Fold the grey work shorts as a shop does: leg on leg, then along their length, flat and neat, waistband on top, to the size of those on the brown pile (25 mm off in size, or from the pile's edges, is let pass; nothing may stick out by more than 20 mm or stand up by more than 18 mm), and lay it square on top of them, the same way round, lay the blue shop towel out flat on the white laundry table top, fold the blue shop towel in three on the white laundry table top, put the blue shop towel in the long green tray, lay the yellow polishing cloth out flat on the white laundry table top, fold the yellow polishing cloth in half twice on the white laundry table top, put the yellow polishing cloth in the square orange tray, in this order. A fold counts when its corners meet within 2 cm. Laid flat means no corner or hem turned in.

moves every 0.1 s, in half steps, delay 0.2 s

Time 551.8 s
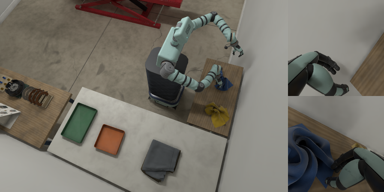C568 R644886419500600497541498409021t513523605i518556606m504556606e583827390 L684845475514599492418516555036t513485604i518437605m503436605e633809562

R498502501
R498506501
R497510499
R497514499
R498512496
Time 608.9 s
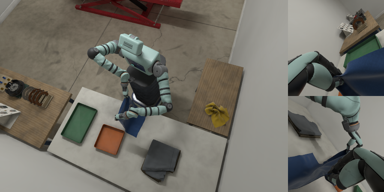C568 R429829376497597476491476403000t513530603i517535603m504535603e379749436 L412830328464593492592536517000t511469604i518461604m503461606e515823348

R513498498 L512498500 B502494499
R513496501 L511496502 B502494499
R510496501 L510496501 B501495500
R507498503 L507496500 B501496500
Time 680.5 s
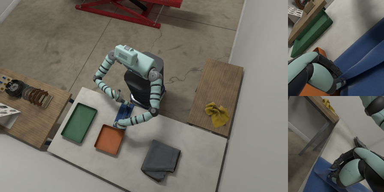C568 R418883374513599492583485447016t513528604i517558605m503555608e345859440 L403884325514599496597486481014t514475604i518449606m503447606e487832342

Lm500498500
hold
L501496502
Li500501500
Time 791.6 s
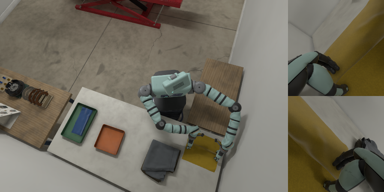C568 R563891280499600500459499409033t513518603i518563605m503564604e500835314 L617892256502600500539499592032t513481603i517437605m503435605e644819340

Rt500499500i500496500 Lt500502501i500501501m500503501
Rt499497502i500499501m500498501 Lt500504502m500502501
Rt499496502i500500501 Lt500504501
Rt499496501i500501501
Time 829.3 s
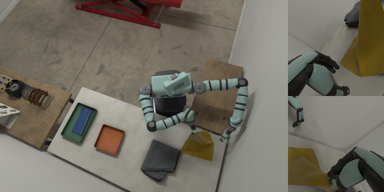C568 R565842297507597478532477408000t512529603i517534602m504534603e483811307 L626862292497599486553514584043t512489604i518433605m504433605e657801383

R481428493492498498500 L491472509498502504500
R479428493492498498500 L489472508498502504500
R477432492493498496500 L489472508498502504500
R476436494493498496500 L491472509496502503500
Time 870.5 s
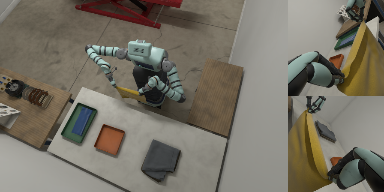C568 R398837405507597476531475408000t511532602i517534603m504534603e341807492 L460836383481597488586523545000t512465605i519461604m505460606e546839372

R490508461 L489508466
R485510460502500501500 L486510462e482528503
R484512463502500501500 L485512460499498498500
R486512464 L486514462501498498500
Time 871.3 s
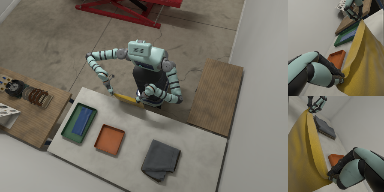C568 R392843389506598480531479407000t511532602i517534603m504534603e340817477 L454842367484598490587519546000t512465605i519461604m505460606e541846372

R491520465 L489522466
R490520463501500502500 L489520466
R488522464 L487518466500498500500
R489522466501502502500 L489520466
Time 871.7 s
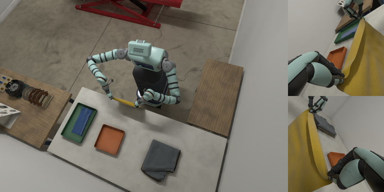C568 R389848380506598481532480407000t511532602i517534603m504534603e341822470 L451847358486598490587517547000t512465605i519461604m505460606e538851373

R489522466 L489520466499498498500e479520506
R489522466501500502500 L489522466
R487524466502500501500 L487522466
R489524466 L487522468499498498500
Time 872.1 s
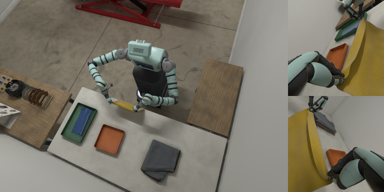C568 R386853372505598482531482407000t511532602i517534603m504534603e342827464 L448852350487599491587516547000t512465605i519461604m505460606e534855374

R489524468 L488522470
R487522468501500502500 L489522468499498498500
R488518470 L489522466
R490518470501500502500 L488520464
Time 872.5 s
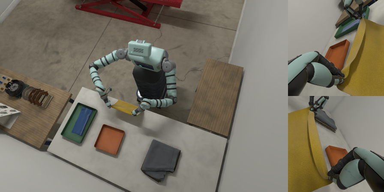C568 R383860364505599484532483407000t511532602i517534603m504534603e345832458 L444858343488599491586515548000t512465605i519461604m505460606e530857375

R491520467 L487518466499498498500
R489522468501502502500 L487520466
R489522468502502501500 L489520466
R491516475 L491516475500500500500
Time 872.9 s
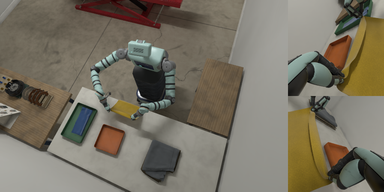C568 R380865356505599485532484406000t511532602i517534603m504534603e348835453 L441863334490599492586513549000t512465605i519461604m505460606e525857375

R496510485 L496512485
R498504494 L498504494500498500500
R500498500
hold
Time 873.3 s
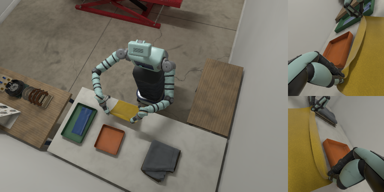C568 R378869351504599486532486406000t511532602i517534603m504534603e351837448 L439868329490599492586512549000t512465605i519461604m505460606e522857375

hold
hold
hold
hold
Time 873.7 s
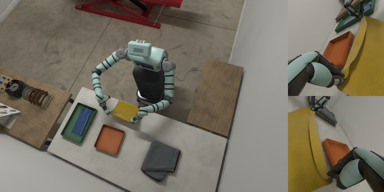C568 R378869351504599486531486406000t511532602i517534603m504534603e351838448 L439867329490599492586512550000t512465605i519461604m505460606e522857375

hold
hold
hold
hold
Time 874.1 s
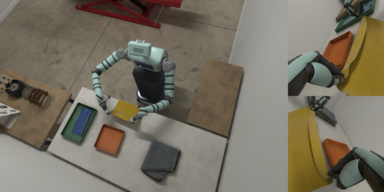C568 R378869351504599486531485406000t511532602i517534603m504534603e351838448 L439867329490599492586513550000t512465605i519461604m505460606e522857375

hold
hold
hold
hold
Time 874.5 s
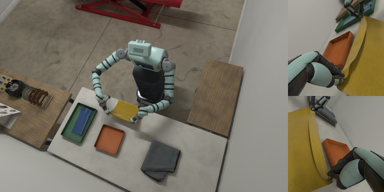C568 R378869351504599486531486406000t511532602i517534603m504534603e351838448 L439867329490599492586513550000t512465605i519461604m505460606e522857375

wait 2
R499494496 L499494496
R495494489498500501500 L496494486
R493496483 L494496479498500501500
R494496477498500501500 L493496473499498502500
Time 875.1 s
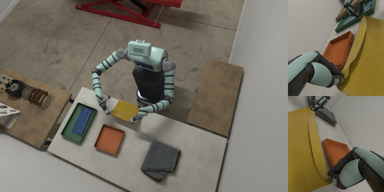C568 R378868350504599486531485406000t511532602i517534603m504534603e351837447 L438867328490599492586513550000t512465605i519461604m505460606e521857375

R493494475 L492494471499498502500
R493494473498500499500 L491494473
R491494473496500499500 L491494473497498503500
R492494477 L493494475
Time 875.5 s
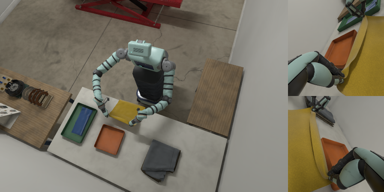C568 R376868344505599485531484406000t511532602i517534603m504534603e354838443 L436867322489599492586514550000t512465605i519461604m505460606e518854374

R493494483 L495496481
R497494490498500501500 L496496486
R499494496
hold
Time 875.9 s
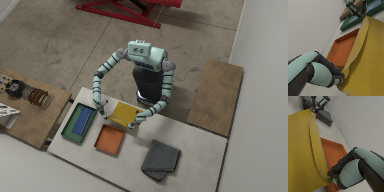C568 R374868339505598483532483407000t511532602i517534603m504534603e357838439 L434867316488599491585515550000t512465605i519461604m505460606e514852373

hold
hold
hold
R505498511498500501500 L504496509499500502500
R509498518496500499500 L507494519497500505500
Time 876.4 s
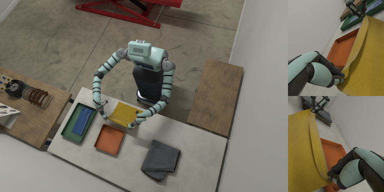C568 R373868339505598483532482407000t511532602i517534603m504534603e357838439 L434867316488599490585515550000t512465605i519461604m505460606e513851373

R510494524495500497500 L509492527497500505500
R514494529495500497500 L512492530497502505500
R514496531493500498500 L514494529497502505500
R514496529493500498500 L514496531498502507500
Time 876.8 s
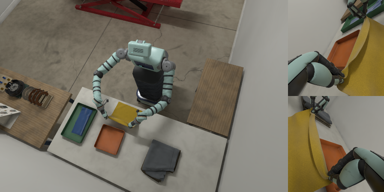C568 R375868342506598480531479407000t511532602i517534603m504534603e355839442 L435866319485598489584519550000t512465605i519461604m505460606e516854374

R516494529493498498500 L514498531498502507500e520530513
R518496530493496498500 L516500531496502507500
R517498533493496496500 L517502533496504507500
R517500533493498496500 L519502532496504507500
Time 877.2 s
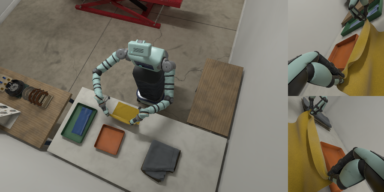C568 R378867348507597475531474409000t511532602i517534602m504534603e351841449 L438866325480597487584524549000t512465605i519462604m505460606e522860376

R517502533493498498500 L518502530498504507500
R515502533493496498500 L518504528498502507500
R516504531493496496500 L518506528496502507500
R516506529493496496500 L516506529496504507500
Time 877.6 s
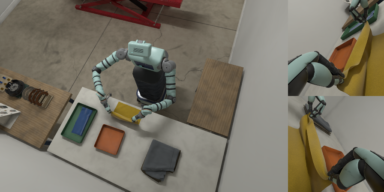C568 R382868354510595469532468411000t511532602i517534602m504534603e348843456 L441867332474595484584530545000t512465605i519462604m505460606e529866380

R516506529493496496500 L514508529498504507500
R516508531493498496500 L514512531498502507500
R514510529493498498500 L514512531498502507500
R512512528493496498500 L514512529498504507500
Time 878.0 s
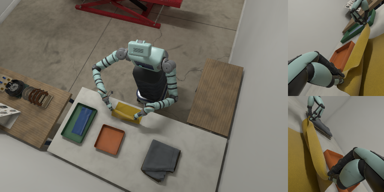C568 R385870361513592464534462414000t511532602i517534602m504534603e346845463 L445869338469593482583536543000t512465605i519462604m505460606e535871384

R510514529493496496500 L513512527496504507500
R510514529491498496500 L513514526496502509500
R512514528491498496500 L513516526496502509500e512528536
R512516528493498496500 L512518524496502507500
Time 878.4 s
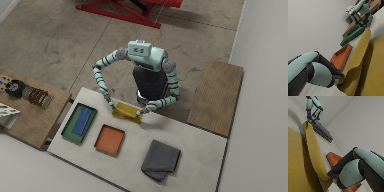C568 R387873367516590459534456417000t511532602i517534602m504534603e345849470 L447872344463591480582542540000t512466605i519462604m505460606e540877390

R511518526493498496500 L512520524496502507500
R510520522493498496500 L511522520498502509500
R508516516493498498500 L508516514498502507500
R507510513495498497500 L505512511499502504500
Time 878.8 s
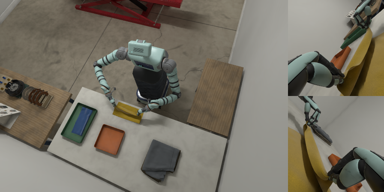C568 R390877372519587454534450420000t511532602i517534602m504534603e345853477 L450877349457588478579548538000t512466605i519462604m505460606e544882398

R506504507
R503500503
hold
hold
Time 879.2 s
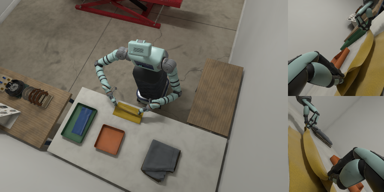C568 R391880375521584451534446423000t511532602i517534602m504534603e346856480 L451880351454586478578551536000t512466605i519462604m505460606e546885402

hold
R503500505498500501500 L503502505499500502500
R504504509 L505506511
R505508511498500499500 L507510513499500502500
R506512513495500497500 L510514514497500505500
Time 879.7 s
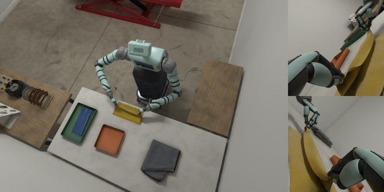C568 R391881375521584451534446423000t511532602i517534602m504534603e346856480 L451880352453586477578552536000t512466605i519462604m505460606e546885403

R506512515 L510512516
R508512514498500499500 L508512516499500502500
R508510514498500499500 L506514515499500502500
R506510513498500499500 L506514513
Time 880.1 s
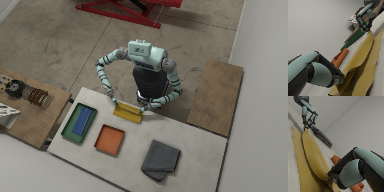C568 R392884377522583449533444424000t511532602i517534602m504534603e347859484 L453884354451584476576554535000t512466605i519462604m505460606e548887407

R503508512498500499500 L505512511501500502500
R504506509 L504508507
hold
R503498503 L501498504
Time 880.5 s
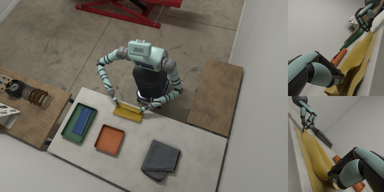C568 R393887380523582447532442425000t511532602i517534602m504534603e349861487 L454887357450583476575556535000t512466605i519462604m505460606e550889411

hold
hold
L502498501498500501500
Rt505524488i497485490m501493495 Lt502483493i497509495
Rt504515494i499496497m500503499 Lt502492496i499502499m499499498
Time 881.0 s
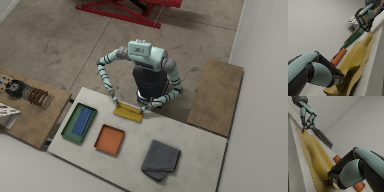C568 R393887381523582447532442425000t511532602i517534602m504534603e349862487 L454888358450583476575556535000t512466605i519462604m505460606e550889412

Rt502499500i501513502m499514501 L501496504t501505499i499490501m499490499
Rt502489503i501519503m499519503 Lt501511500i500482502m499484500
Rt502487503i499519502m500520502 Lt501513500i499482500m500486500
Rt501489502i499515501m501512501 Li499487500m500491500
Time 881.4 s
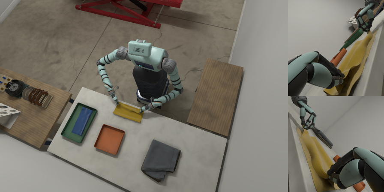C568 R393887381523582447532442425000t511533602i520538603m503540603e349862487 L454888358450583475575556535000t512467604i519460605m504457605e550889412

Rt500496500i499507500 Lt500504500i499495500m500497500
Ri499502500m500501500
Lt500499500
hold
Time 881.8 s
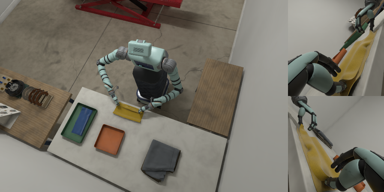C568 R393887381523582447532442425025t513520605i518558605m504558606e349862487 L454888358450583475575556535023t513479604i518443605m504443605e550890412

hold
R501498504 L502496501
L503496503
R501498504 L503498505
R502498506 L505498503
R500496506 L505498503
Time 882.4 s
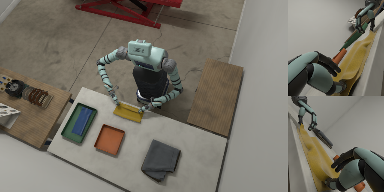C568 R393887381523582447532442425025t513521604i518558605m503558606e349862487 L454888358450583475575556535022t513478604i518443605m504443605e551889412

R499496504 L503498505
R500498506501500502500 L503498505502500499500
R500496508502500501500 L505496505501500498500
R499496511502500501500 L507494504
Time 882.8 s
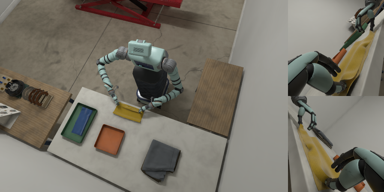C568 R393887382523582447533442425025t513521604i518558605m503558606e349861488 L455888359450583475575556535022t513478604i518443605m504443605e551890413

R497496511502500501500 L510496506501500498500
R497496511502500501500 L510496508
R497496513502500501500 L512494507501500498500
R495494514504500501500 L514494507501500496500
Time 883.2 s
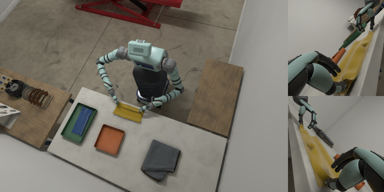C568 R392887384522583449533444424025t513521604i518558605m503558606e348860490 L456888360451584476576554536022t513478604i518443605m504443605e552889413

R495492514505500503500 L514492507503500495500e503498497
R495490514505500503500 L514492505503500495500
R493490514505500503500 L516490506503500495500
R491488515505500503500 L519488508503500495500
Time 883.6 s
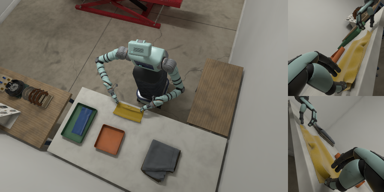C568 R391887387521585451534447422025t513521604i518558605m503558606e346857491 L459887361454586478578551537022t513478604i518443605m504443605e554888413

R490488517505500503500 L520490507503500495500
R491488519505500503500 L520488507503500495500
R494490516504500501500 L519488508501500496500
R496494509
